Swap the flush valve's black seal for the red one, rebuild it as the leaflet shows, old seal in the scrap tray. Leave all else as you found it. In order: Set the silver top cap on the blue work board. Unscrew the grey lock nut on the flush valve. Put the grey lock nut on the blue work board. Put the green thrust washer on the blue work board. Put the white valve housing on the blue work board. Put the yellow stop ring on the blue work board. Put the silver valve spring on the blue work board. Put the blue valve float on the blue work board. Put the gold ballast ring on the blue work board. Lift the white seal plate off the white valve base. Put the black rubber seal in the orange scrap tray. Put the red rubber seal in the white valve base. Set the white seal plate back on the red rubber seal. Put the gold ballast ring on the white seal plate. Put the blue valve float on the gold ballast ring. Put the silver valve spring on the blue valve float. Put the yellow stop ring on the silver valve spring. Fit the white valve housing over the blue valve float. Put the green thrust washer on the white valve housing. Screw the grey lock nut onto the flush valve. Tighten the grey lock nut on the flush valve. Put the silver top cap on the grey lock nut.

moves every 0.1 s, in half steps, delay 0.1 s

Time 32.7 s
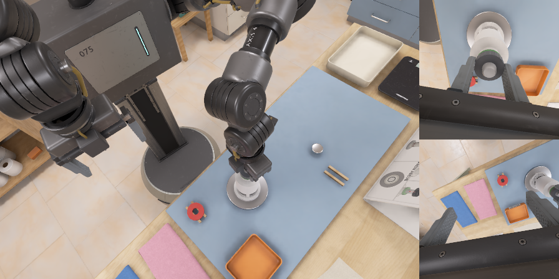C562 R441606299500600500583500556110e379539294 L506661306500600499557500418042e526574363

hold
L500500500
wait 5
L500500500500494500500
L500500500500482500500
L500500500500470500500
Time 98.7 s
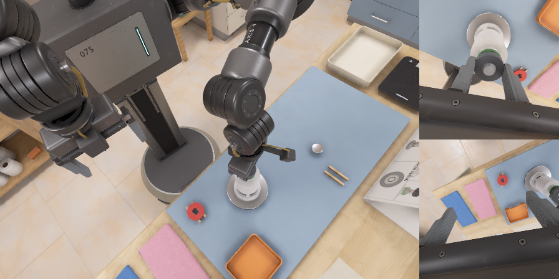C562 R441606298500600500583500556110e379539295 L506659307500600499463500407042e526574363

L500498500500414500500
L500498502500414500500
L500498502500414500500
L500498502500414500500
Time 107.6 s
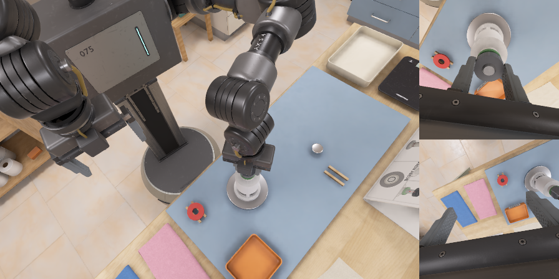C562 R441606299500600500583500556110e379539295 L507659307500600500597500476042e529583362

L500498500500466500500
L500498500500466498500
L500498500500466498500
L500498500498470500500
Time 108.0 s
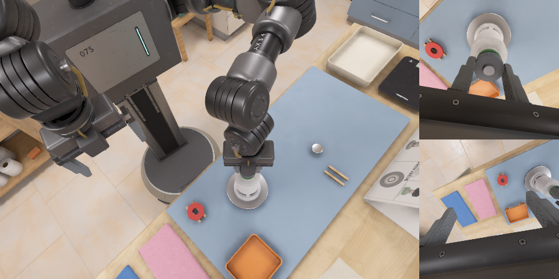C562 R441606299500600500583500556110e379539295 L507659307500600500600500499042e529582362

L500498500500480498500
hold
hold
L500500500500500500522
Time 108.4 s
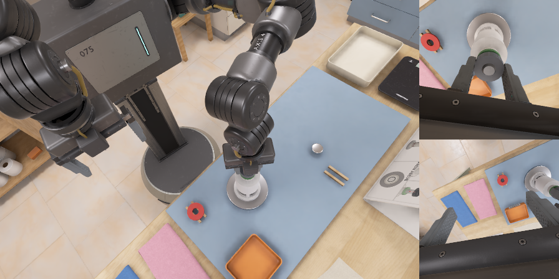C562 R441606299500600500583500556110e379539295 L507659307501600500600499508042e529582362

hold
hold
hold
hold
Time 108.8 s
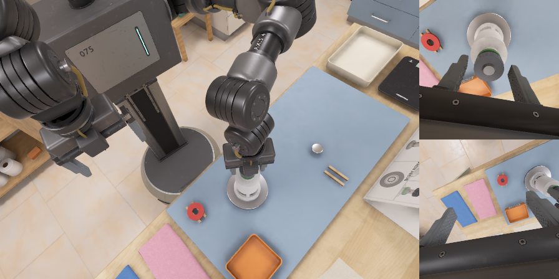C562 R441606299500600500583500556110e379539295 L507659307500600500600500508064e529583362

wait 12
L500500500500508500500
L500500500500530500500
L500498500500554500500
L498498500500568500500
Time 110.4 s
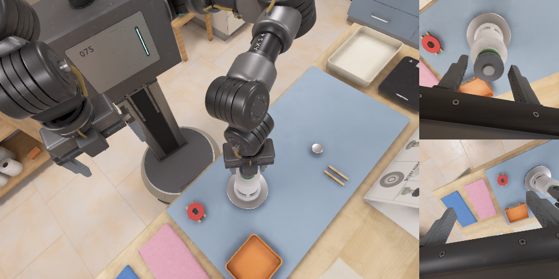C562 R441606299500600500583500556110e379539295 L507659307500600500600500496064e529582362

L498500500500570500500
L500500500500568500500
L500500500500568500500
L500500500500568500500
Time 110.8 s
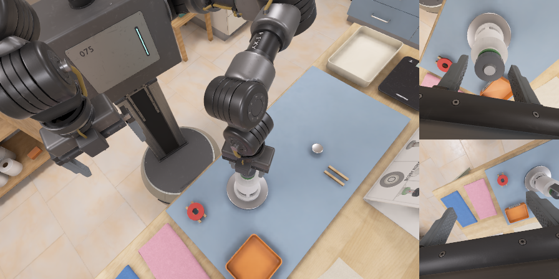C562 R441606299500600500583500556110e379539295 L507659306500600500587500451064e528580362

L500500500502570500500
L500498500502568500500
L500498500500568500500
L500500502500568500500
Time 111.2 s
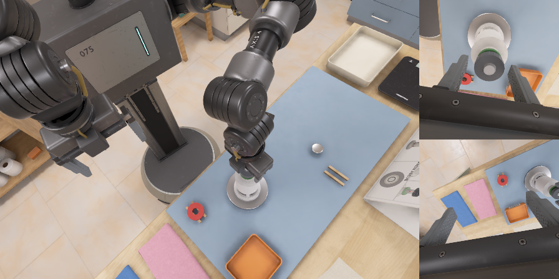C562 R441606299500600500583500556110e379539295 L506659306501600501556500417064e527578362

L500500502500570500500
L500500500500570500500
L500500500500568500500
L500500498500568500500
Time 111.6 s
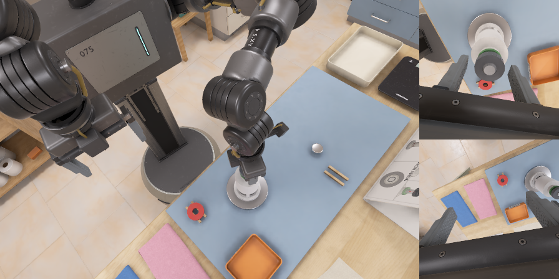C562 R441606299500600500583500556110e379539295 L507659307501600501512500401064e527576362

L500500500500568500500
L500500500500568500500
L500498500500568500500
L502498500500568500500
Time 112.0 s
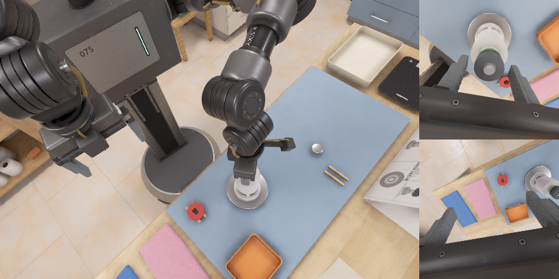C562 R441606299500600500583500556110e379539295 L506659307501600500467500406064e526574363

L500500500500570500500
L500500500500568500500
L500500500500568500500
L500498500500568500500
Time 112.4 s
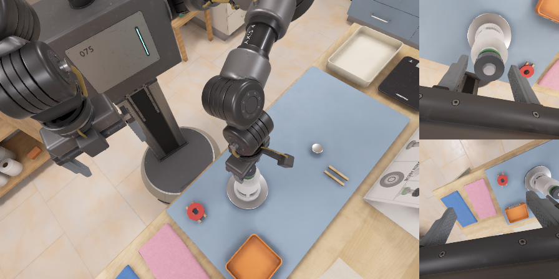C562 R441606299500600500583500556110e379539295 L507659307501600500428501430064e525572363

L500500500502568500500
L500500500502568500500
L500500500500570500500
L498500500500562500500
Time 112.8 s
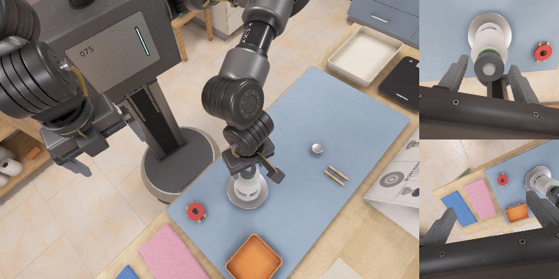C562 R441606299500600500583500556110e379539295 L507659307501600500405501470064e523570363

L500498502500538500500
hold
L500500500
hold
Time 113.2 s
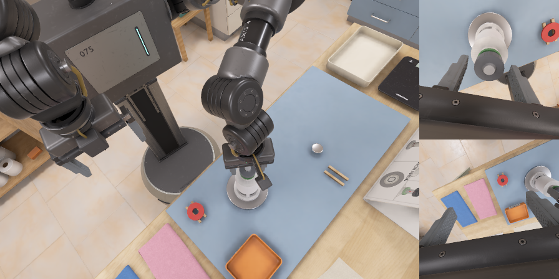C562 R441606299500600500583500556110e379539295 L507659307501600500400501493064e523569363

hold
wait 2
L500500500500500500495
hold
hold
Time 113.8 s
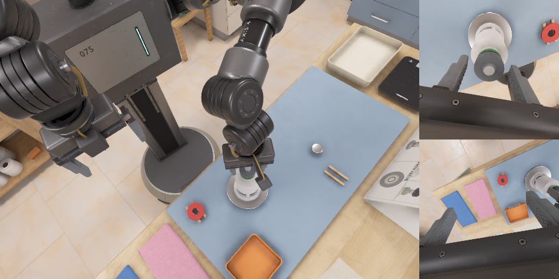C562 R441606299500600500583500556110e379539295 L507659307501600500400501492064e523569363

L500498500500500500495
hold
L500498502500500500495
L500500502
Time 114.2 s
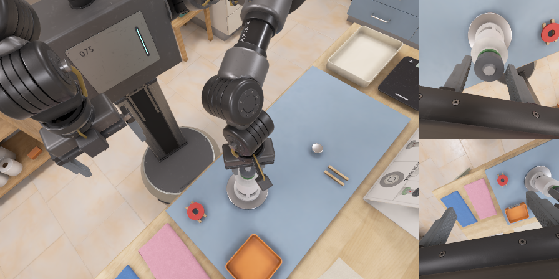C562 R441606299500600500583500556110e379539295 L507659307501600500400501492049e523569363

L500500500500500500495
hold
L500500500500500500495
hold
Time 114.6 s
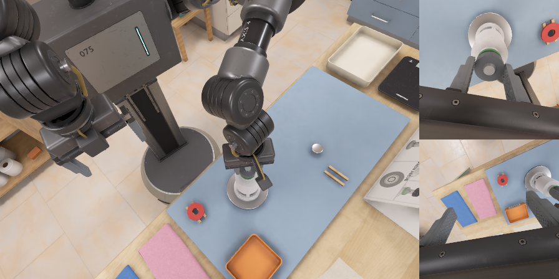C562 R441606299500600500583500556110e379539295 L507659307501600500400501493042e523569363

L500500500500500500495
hold
L500500500500500500495
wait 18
L500500500500490500500
L500500500500460500500
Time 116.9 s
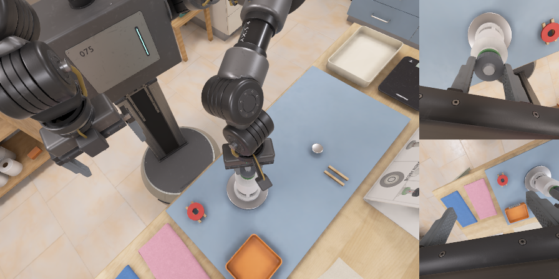C562 R441606299500600500583500556110e379539295 L507659307501600500400501492042e523569363

L500500500500432500500
L500500500498416500500
L500500500498414500500
L500500502500414500500
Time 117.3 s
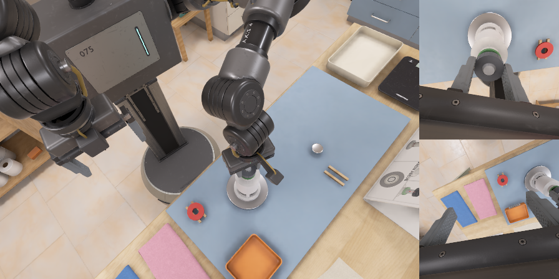C562 R441606299500600500583500556110e379539295 L507659307501600500414501450042e525573363

L500500502500414500500
L502500502500414500500
L500500500500416500500
L500500500500414500500
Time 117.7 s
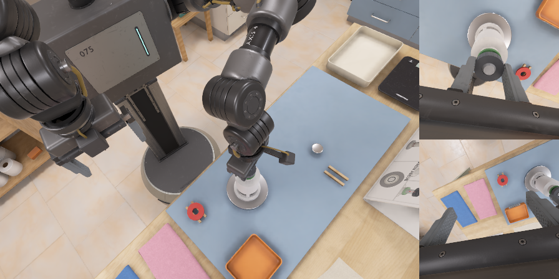C562 R441606299500600500583500556110e379539295 L507659307501600500455501411042e527576363

L500500502500414498500
L500500502500414498500
L500500500500414500500
L500500500500414500500
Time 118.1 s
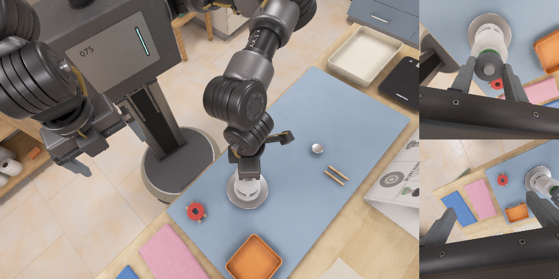C562 R441606299500600500583500556110e379539295 L507659307501600501512501401042e528580362

L500500502498414500500
L500498502498414500500
L500500502500414500500
L500500500500414500500
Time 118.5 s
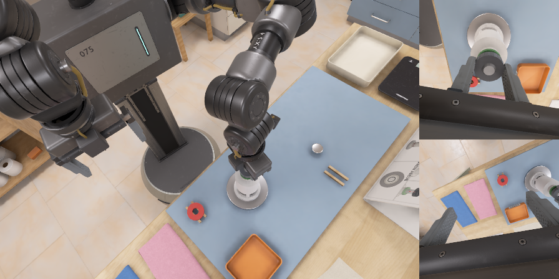C562 R441606299500600500583500556110e379539295 L507659307501600500564500423042e529582362

L500500500500414500500
L500498502500414500500
L500498502500414500500
L500498500500414500500
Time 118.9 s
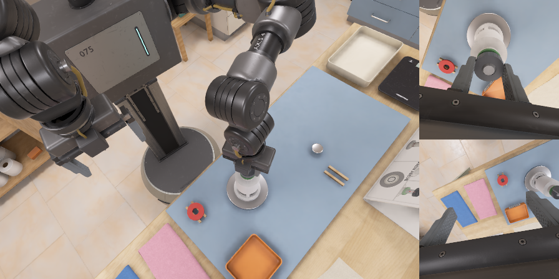C562 R441606299500600500583500556110e379539295 L507659307500600500596500471042e529582362

L500500500500414500500
L498500502500414500500
L498500502500424500500
L500500500500452500500
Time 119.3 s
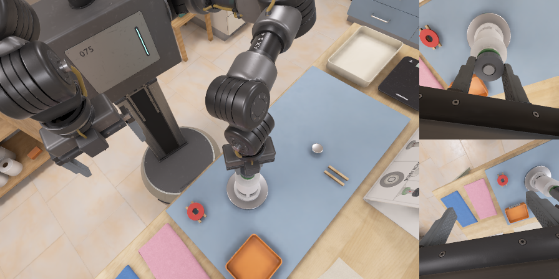C562 R441606299500600500583500556110e379539295 L507659307500600500596500528042e529582362

hold
hold
hold
L500500500500500500500
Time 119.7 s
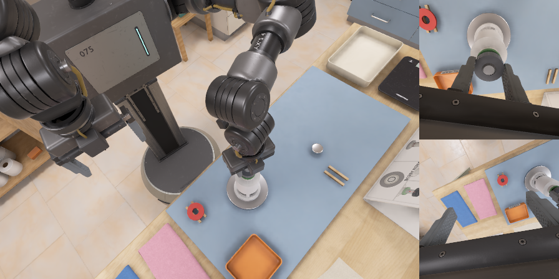C562 R441606299500600500583500556110e379539295 L507659307500600501591500542042e529582362

hold
L500498500
Le498490502
L500496500
L500496500
Le496488502
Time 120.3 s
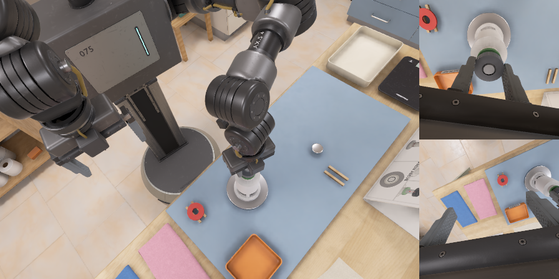C562 R441606299500600500583500556110e379539295 L507658307500600501591500542042e529581362

L500498500
hold
Le496490502
L500498502
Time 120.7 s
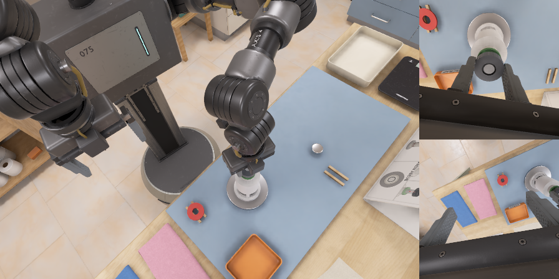C562 R441606299500600500583500556110e379539295 L507658307500600501591500542042e528579362

L500496502
Le498488502
hold
hold
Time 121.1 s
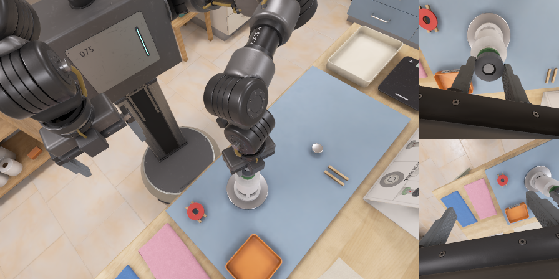C562 R441606299500600500583500556110e379539295 L507657307500600501591500542042e527577363

hold
L500498500
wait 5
L500490500500500500490
L498478500e492478504
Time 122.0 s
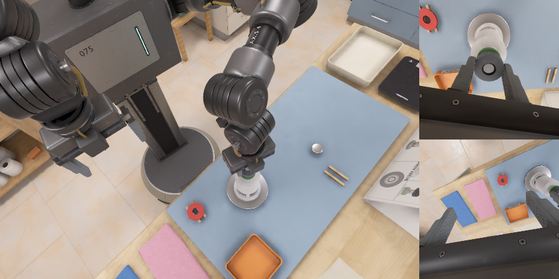C562 R441606299500600500583500556110e379539295 L507657307500600501591500542042e527577363

L498470500e488468508
L500470502500502500500e488466508
L512474506500508500500e494466514
L528480512500516500500e502466522
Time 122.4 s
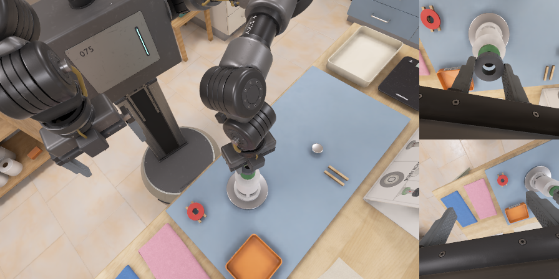C562 R441606299500600500583500556110e379539295 L507651307500600500592500540042e525570364

L548490520500526500500e514474530
L562492525500534500500
L568494529500540500500
L566494529500540500500
